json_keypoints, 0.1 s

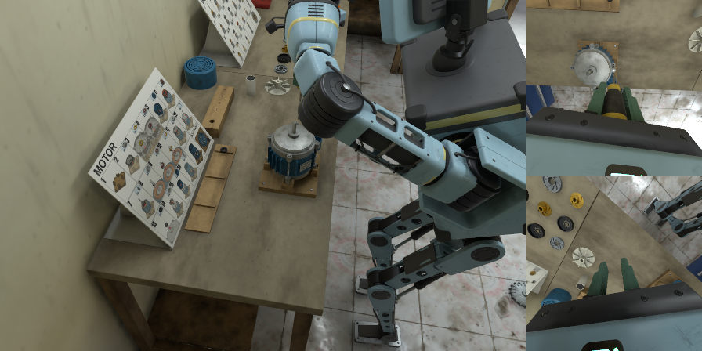R 396 -352 232, 0 0 -100, -77 64 0, 24. L 441 -46 301, 4 0 -100, -19 -98 -1, 29. Base. Camera 374 877 927, 12 -66 -74, -98 -18 1
{"right": {"points": [395.4, -351.9, 352.4, 412.6, -365.8, 232.5, 378.9, -337.7, 232.4]}, "left": {"points": [436.3, -46.2, 420.8, 436.8, -70.0, 300.7, 445.9, -21.8, 301.2]}, "base": [0.0, 0.0, 0.000]}

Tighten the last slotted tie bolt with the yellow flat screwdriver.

{"right": {"points": [395.4, -351.9, 352.2, 412.5, -365.8, 232.2, 378.9, -337.8, 232.1]}, "left": {"points": [436.2, -48.7, 420.0, 443.5, -55.6, 300.0, 437.7, -36.5, 300.2]}, "base": [0.1, -0.1, 0.000]}
